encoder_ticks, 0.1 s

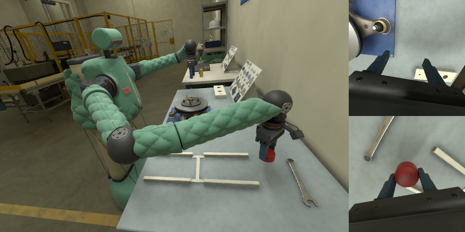R joints 80 48 -74 75 -99 97 -112, 927 -445 89, 0 -1 -100, -67 -74 0, 52. L joints 93 60 -74 129 103 -103 -112, 572 244 243, 0 0 -100, 6 100 0, 80. Torso joints 556. Base. Camera 729 -973 535, -24 86 -45, 97 21 -12
2961,2599,1210,2905,918,3147,770,52,3108,2728,1207,3520,3220,874,775,80,556,0,0,2048

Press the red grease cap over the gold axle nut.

2965,2609,1216,2967,931,3167,821,42,3108,2727,1207,3520,3219,874,775,80,556,0,0,2048
